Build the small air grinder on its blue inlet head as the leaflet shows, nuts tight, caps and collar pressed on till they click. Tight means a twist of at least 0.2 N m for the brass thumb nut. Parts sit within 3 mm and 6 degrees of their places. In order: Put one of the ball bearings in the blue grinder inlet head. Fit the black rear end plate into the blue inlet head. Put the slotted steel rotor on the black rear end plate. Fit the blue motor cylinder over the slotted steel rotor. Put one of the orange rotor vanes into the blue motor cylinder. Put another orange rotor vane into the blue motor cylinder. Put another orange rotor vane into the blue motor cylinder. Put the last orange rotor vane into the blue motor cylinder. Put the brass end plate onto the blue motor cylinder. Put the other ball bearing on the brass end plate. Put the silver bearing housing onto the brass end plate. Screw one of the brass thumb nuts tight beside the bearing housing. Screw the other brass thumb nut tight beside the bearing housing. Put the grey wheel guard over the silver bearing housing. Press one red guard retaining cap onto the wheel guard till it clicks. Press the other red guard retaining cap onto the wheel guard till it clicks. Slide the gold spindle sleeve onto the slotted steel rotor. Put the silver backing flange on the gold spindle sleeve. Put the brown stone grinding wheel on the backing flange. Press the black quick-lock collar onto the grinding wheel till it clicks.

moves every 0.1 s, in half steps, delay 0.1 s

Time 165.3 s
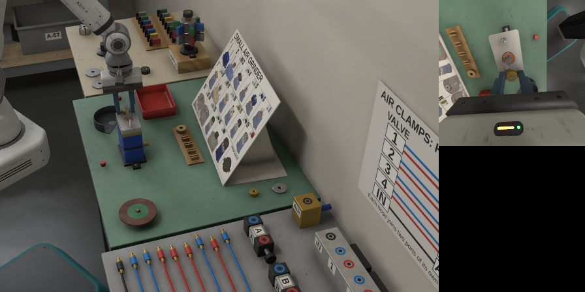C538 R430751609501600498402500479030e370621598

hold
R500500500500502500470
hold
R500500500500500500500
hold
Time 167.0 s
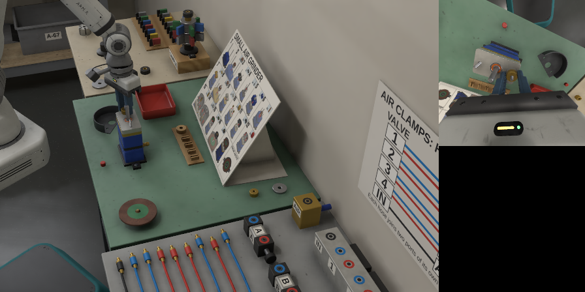C538 R430751609500600500437500578024e370621597

R500500500502608501500
R500500500502608501500
R500500500502608501500
R500500500502608501500
R500500500503608499500
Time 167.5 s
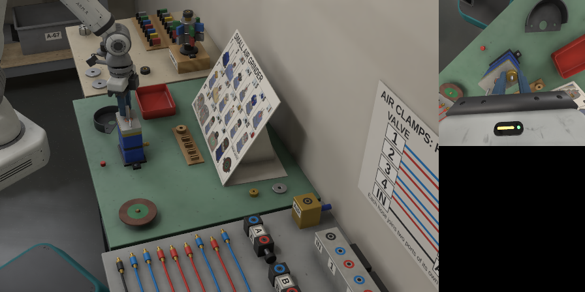C538 R430751609500600500532500595024e370621597

R500500500503608499500
R500500500501608498500
R500500500501608498500
R500500500503608499500
R500500500502596501500
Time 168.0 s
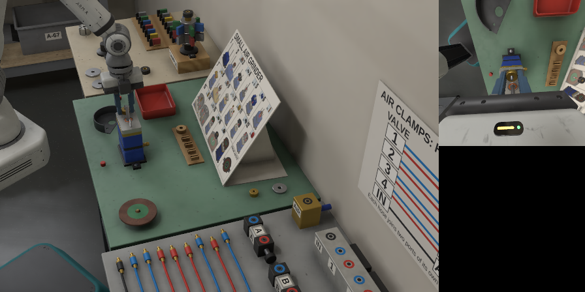C538 R430751609500600500597500523024e370621597

R500500500500578500500
R502500501500548500500
hold
hold
R500500500501524498500
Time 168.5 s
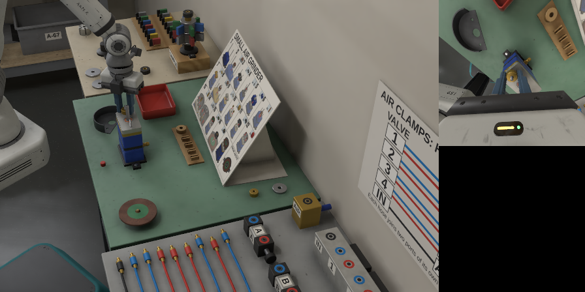C538 R430751609499600500595501467024e371622597

R500500500501546498500
R500500500500552500500
R500500500500548500500
R500500500500542500500
R500500500500534500500
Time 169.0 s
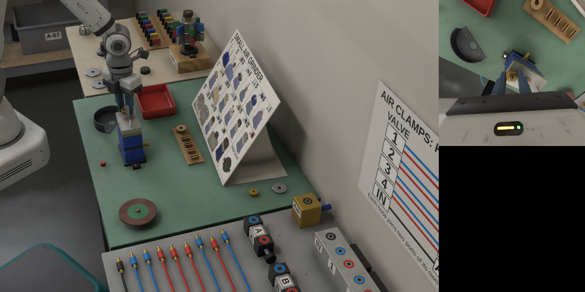C538 R430751609500600500578500437024e371621597

R500500500500520500500
R500500500500508500514
R500500500500502500504
hold
hold
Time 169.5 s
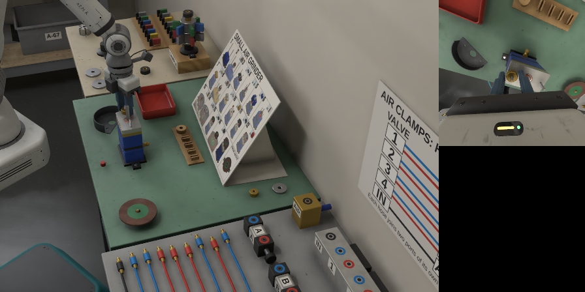C538 R430751609500600500567500426034e371621597

hold
hold
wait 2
R500486500
R500470500
R498444499
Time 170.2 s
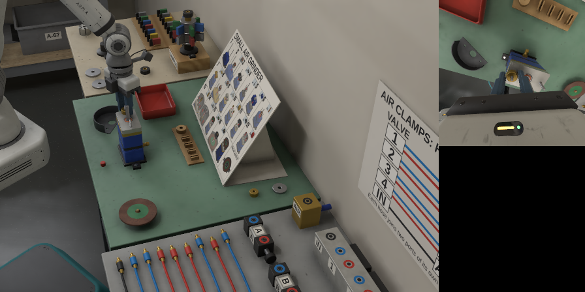C538 R430750609500600500567500426028e370621597

R501422498
R513408489502500496500
R526410473503500495514
R548438453506498492500
R568472436511496488500
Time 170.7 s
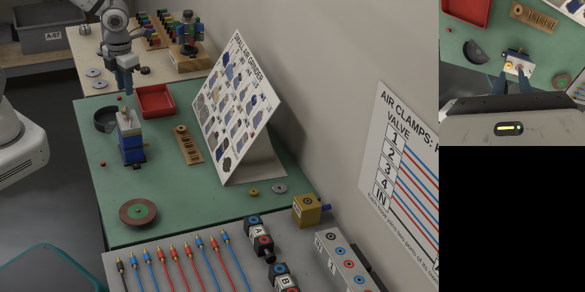C538 R433730606502600501567499426029e356618594

R579504428514496487500
R577522428512498486500
R576532429512498486500
R575536431512496486500
R573540430512496486500
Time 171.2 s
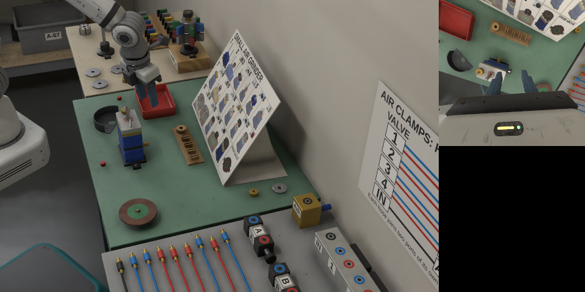C538 R452730589514598514569501428042e367620588

R573540430512496486500
R573540430512498486500
R573540430512498486500
R572538432512496486500
R574538433512496486500
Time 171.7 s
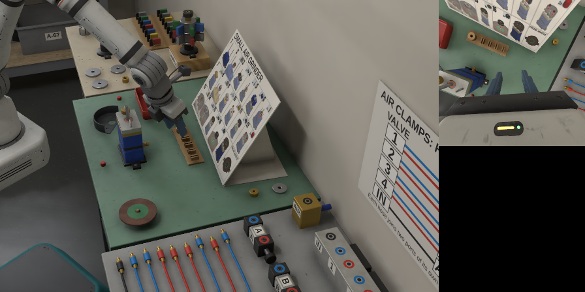C538 R472740570525593526571501430042e387629577

R574540433512498486500
R575540436514498487500
R577540439514498487500
R582540448511498488500
R590542466507498490500
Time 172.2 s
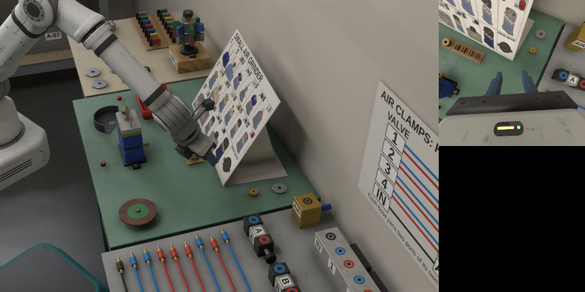C538 R493750552534586538573501432042e404646561

R595542487506498492500
R595542514
R588542535
R568548547
R543554548
